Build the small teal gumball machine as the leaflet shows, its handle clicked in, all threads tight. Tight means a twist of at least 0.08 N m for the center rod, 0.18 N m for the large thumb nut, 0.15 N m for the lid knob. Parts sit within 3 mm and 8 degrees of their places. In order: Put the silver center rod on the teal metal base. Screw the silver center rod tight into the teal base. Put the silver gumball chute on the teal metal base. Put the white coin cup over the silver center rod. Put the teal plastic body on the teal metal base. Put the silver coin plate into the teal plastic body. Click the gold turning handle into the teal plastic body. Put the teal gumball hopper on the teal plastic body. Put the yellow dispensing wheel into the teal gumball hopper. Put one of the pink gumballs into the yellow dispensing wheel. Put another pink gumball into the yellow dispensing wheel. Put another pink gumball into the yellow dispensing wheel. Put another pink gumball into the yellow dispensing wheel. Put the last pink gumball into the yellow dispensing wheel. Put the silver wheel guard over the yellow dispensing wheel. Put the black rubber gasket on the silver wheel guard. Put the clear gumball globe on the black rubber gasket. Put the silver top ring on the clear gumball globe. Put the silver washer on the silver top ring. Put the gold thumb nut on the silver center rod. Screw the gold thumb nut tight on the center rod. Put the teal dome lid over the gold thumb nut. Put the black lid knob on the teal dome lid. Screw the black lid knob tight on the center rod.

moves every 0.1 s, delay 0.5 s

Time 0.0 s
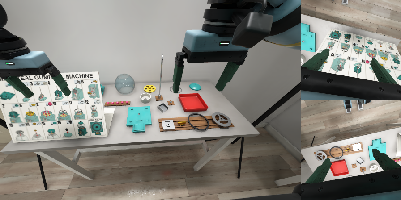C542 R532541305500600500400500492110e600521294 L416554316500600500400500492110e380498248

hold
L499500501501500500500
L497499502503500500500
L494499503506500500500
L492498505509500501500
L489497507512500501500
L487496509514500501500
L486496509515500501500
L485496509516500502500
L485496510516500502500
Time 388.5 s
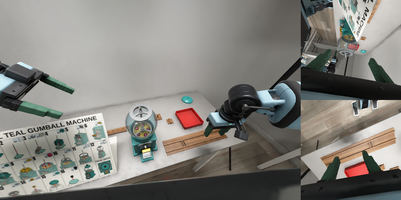C542 R573607309500600500400500493060e638540269 L437553307565574516476500597099e358536239

B494537474
B494535475
B494534476
B494532477
B494531478
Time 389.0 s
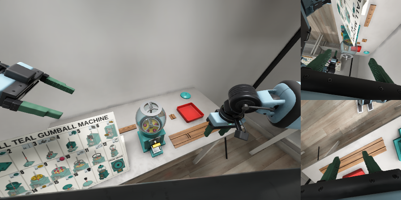C542 R573607309500600500400500493060e638540269 L437553307565574516476500597099e358536239

B495529479
B495526481
B495523484
B496520486
B497517488
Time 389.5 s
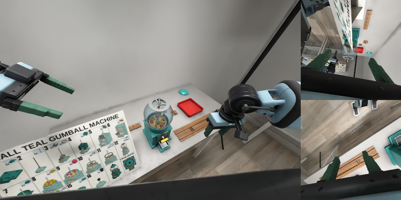C542 R573607309500600500400500493060e638540269 L437553307565574516476500597099e358536239

B497515489
B498512491
B499509494
B499505497
hold
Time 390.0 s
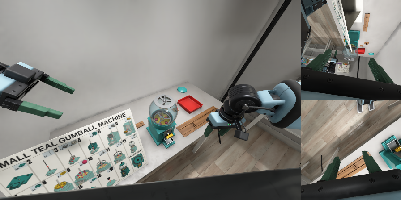C542 R573607309500600500400500493060e638540269 L438553307565574516476500597099e358536239

hold
hold
hold
hold
L499501501500502501503
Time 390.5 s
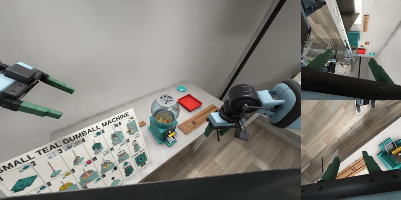C542 R573607309500600500400500493060e638540269 L438553307565574516476500597099e358536239

L500502503500504503495
L499504505500506505500
L498505507501509506489
L497506509501512507500
L497507511501513509494
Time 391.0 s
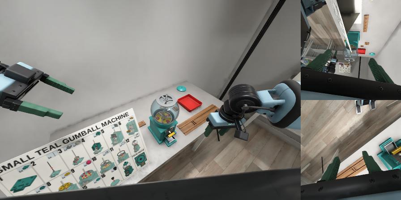C542 R573607309500600500400500493060e638540269 L437554307565575515478500597102e358536240

L498508512501514510500
L498507512501514510494
L497507511501514510500
L496507511501514510494
L496507511501514510500e512491519
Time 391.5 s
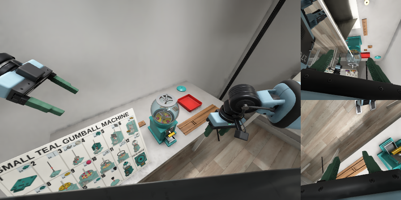C542 R573607309500600500400500493060e638540269 L436556311557582505495497600082e361533249

L496507511502514510494
L496507511502513509500
L496508511501513509495
L497508510502514509500
L497509508503515508497
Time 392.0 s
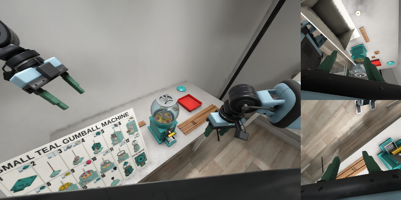C542 R573607309500600500400500493060e638540269 L434560318541591493523497597070e367529261

L498510505504515507500
L499512503504515506497e504498505
L499513501504515505500
L500513500505515504497
L500512500505515504500
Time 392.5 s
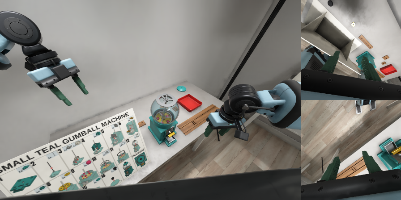C542 R573607309500600500400500493060e638540269 L432565323523597489549499587056e374527269

L500513501505516505500
L500513501505516505500
L500513501504515505495
L500515501504513504500
L500519500504511503500e499504500
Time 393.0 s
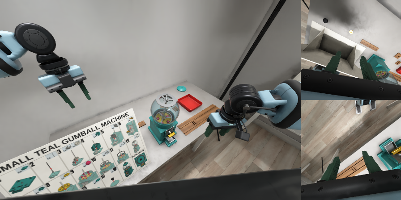C542 R573606308500600500400500493060e638540269 L432572323509599493574498567050e375527271

L500524499503508502500
L501527499501505501500
L501530499
L501532499500500500497
L501533499e499511501
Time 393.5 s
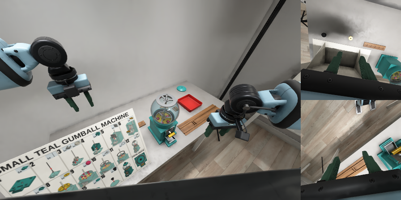C542 R573606308500600500400500493060e638540269 L432580324501600499588500548045e375529272

L501534498501500500496
L502534498
L501534498
L501529499
L501524499500500500500
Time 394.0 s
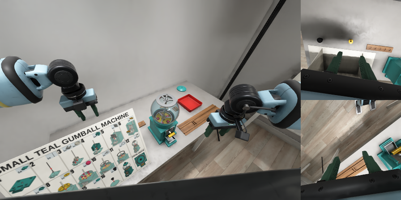C542 R573606309500600500400500493060e638540269 L433596323500600499590500544042e374536274

L501517499
L500511500
L500506500
L500502500
hold
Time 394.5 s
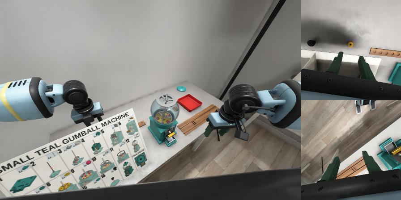C542 R573607309500600500400500493060e638540269 L433613323500600500590500544041e375544275

hold
L500502500
L500505500500500500503e501498501
L500509500
L500512500500500500497
L500518499
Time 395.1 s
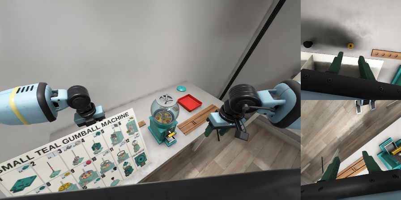C542 R573607309500600500400500493060e638540269 L434616323500600500590500544041e375545275

L500520500
L500521500
L501521499
L501520499
L500518500500500500503
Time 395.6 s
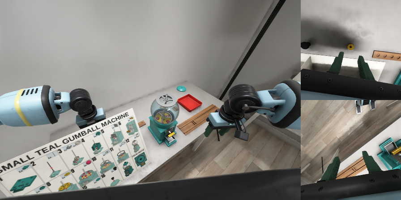C542 R573607309500600500400500493060e638540269 L433622323500600500590500544038e376547276

L500516500
L500514499500500500495
L500511500
L500509500
L500506500
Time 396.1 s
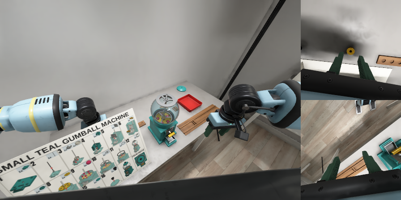C542 R573607309500600500400500493060e638540269 L434633323500600500590500544041e377552278

L500503500
L500502500
hold
hold
hold
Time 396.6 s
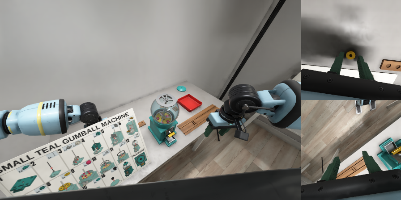C542 R573607309500600500400500493060e638540269 L434639322500600500590500544036e378555278

hold
L500502500
L500504500
L500506499
L499506499e501499501
L499506500
L500504500
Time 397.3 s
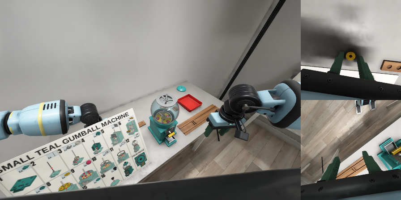C542 R573607309500600500400500493060e638540269 L434640322500600500590500544036e378556278

L500503499
L500501500
L500500500500500500476
hold
L500500500
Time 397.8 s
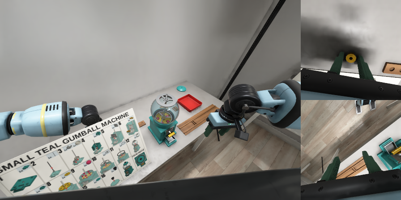C542 R573607309500600500400500493060e638540269 L433643322500600500590500544036e379556279

hold
hold
hold
L500497500
L500494500
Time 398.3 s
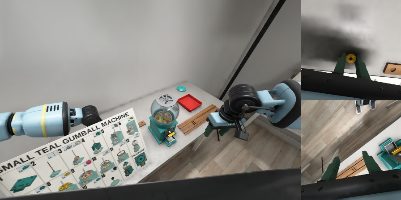C542 R573607309500600500400500493060e638540269 L434643322500600500590500544025e379556279

L500487500
L500480500
L501471500
L501465500
L500460500
L500457500e496479495
L500456500
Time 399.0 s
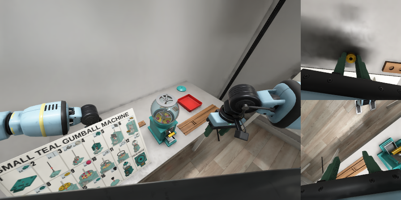C542 R573607309500600500400500493060e638540269 L433639322500600500590500544025e377554278

L500456500
L500457500
L502458500500499500500e500480498
L504461501500496500500
L506467502500493500500
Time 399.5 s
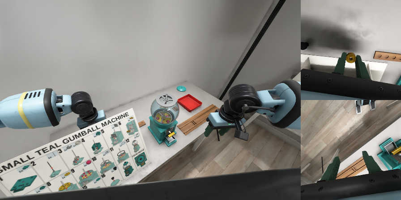C542 R573607309500600500400500493060e638540269 L434618322500600500590500544025e375544275

L509472503500489500500
L512477504500486500500
L514480504500484500500
L515482505500483500500
L515483504500482500500e512486508
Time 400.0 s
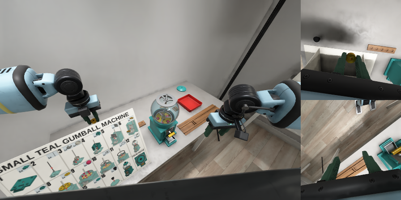C542 R573607309500600500400500493060e638540269 L435595322500600500588500547025e375535274

L515482504500482500500
L515481504500483500500
L515482504500483500500
L515482504500482500500
L515482504500482500500
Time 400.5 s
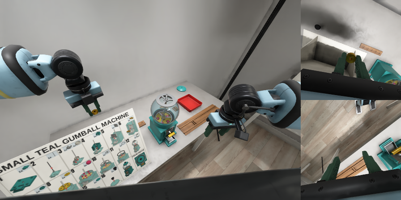C542 R573607309500600500400500493060e638540269 L442584324500600500571500570025e381529279

L516483504500482500500
L517486505500482500500
L519489504500483500500e516487507
L520491504500483500500
L521494504500482500500
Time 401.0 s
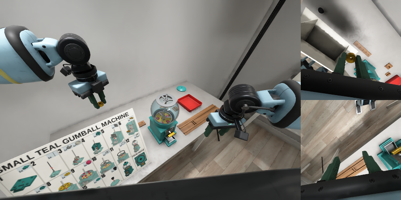C542 R573607309500600500400500493060e638540269 L451573327499600500540500592025e388522283

L522494503501482499500
L522497504500483499500
L522497504500483500500
L522497504500482500500
L522497504500482500500e521491505
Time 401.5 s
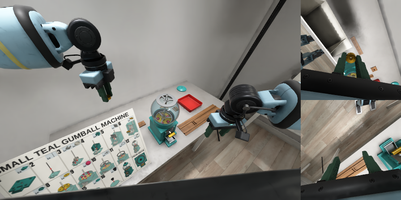C542 R573606308500600500400500493060e638540268 L460567328499600500511500599025e397516286

L522497504500483500500
L522496504501483500500
L522497503500482500500
L522496504500482500500
L522496504500483500500
